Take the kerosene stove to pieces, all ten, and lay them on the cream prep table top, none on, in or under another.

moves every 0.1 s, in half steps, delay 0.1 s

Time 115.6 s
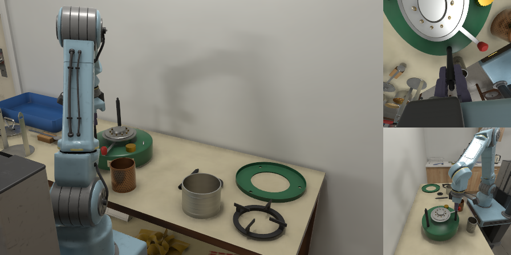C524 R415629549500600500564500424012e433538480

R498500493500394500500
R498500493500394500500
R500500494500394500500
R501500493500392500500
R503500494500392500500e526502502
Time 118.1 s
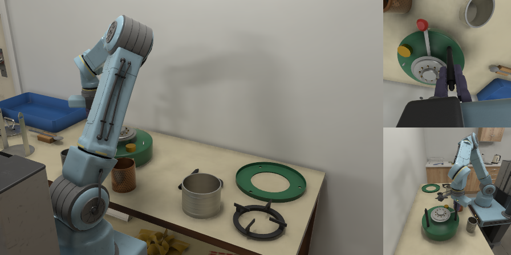C524 R418629547500600500400500495012e461545486

R510500498500536500500
R504502493500568500500
R497502489500590500500
R495500490500602500500
R494500492500606500500
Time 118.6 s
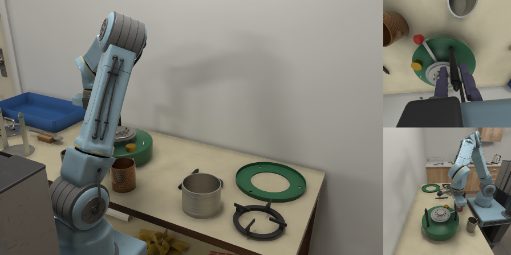C524 R419629546500600500418500557022e455542482

R491500492500606500500
R490500493500606500500
R490498496500606500500
R490500499501606499500
R490500502501606499500e476496497
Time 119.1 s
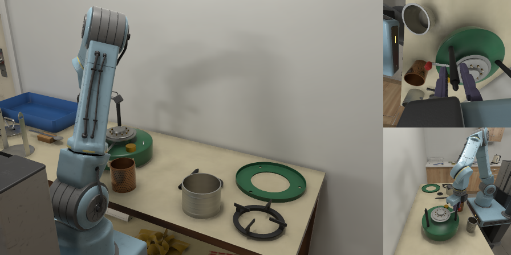C524 R417629545500600500493500600022e448539480

R490500502500606500500e480498501
R493500505500606500500
R489500506500608500500
R492500509500608500500
R495500509500606500500
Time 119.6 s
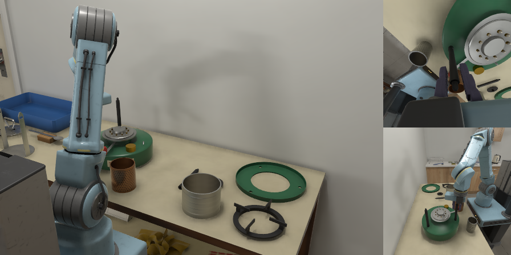C524 R414629546500600500586500550022e440538479

R496500510500606500500
R499500510500606500500
R502500510500606500500
R503500511500608500500
R503500511499606501500
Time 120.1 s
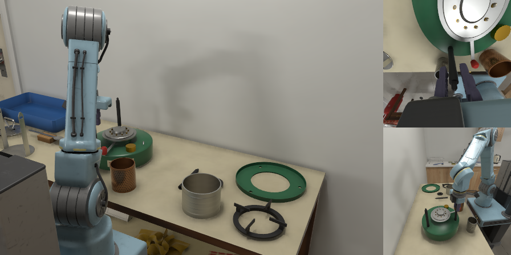C524 R414629549500600501589500454022e435538480

R506500508500606500500
R509500505500608500500
R509500505500606500500
R510500504500606500500
R510500501500606500500
